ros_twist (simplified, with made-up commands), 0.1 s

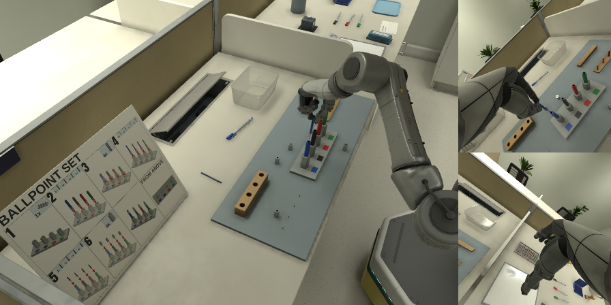R 605 -319 417, 0 0 -100, 100 0 0, 104, tips 9 -10 133, 25 112 135, 7 113 135, -11 113 131. L 572 282 209, 2 -2 -100, -94 34 -3, 0, tips 17 -41 134, 18 -60 135, 7 -47 71, -11 -45 63. Base. Camera 394 1125 865, 33 -65 -69, -89 -46 1

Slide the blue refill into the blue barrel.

right_twist: {linear: {x: 0.000, y: 0.000, z: 0.000}, angular: {x: 0.00, y: 0.00, z: 0.00}}
right_gripper: {position: 0.104}
right_thumb: {thumb_x: 0.000, thumb_y: 0.000, thumb_z: 0.000}
right_index: {index_x: 0.000, index_y: 0.000, index_z: 0.000}
right_middle: {middle_x: 0.000, middle_y: 0.000, middle_z: 0.000}
right_ring: {ring_x: 0.000, ring_y: 0.000, ring_z: 0.000}
left_twist: {linear: {x: -0.005, y: -0.006, z: -0.062}, angular: {x: 0.00, y: 0.00, z: 0.00}}
left_gripper: {position: 0.000}
left_thumb: {thumb_x: 0.000, thumb_y: 0.000, thumb_z: 0.000}
left_index: {index_x: 0.000, index_y: 0.000, index_z: 0.000}
left_middle: {middle_x: 0.000, middle_y: 0.000, middle_z: 0.000}
left_ring: {ring_x: 0.000, ring_y: 0.000, ring_z: 0.000}
cmd_vel: {linear: {x: 0.000, y: 0.000}, angular: {z: 0.00}}
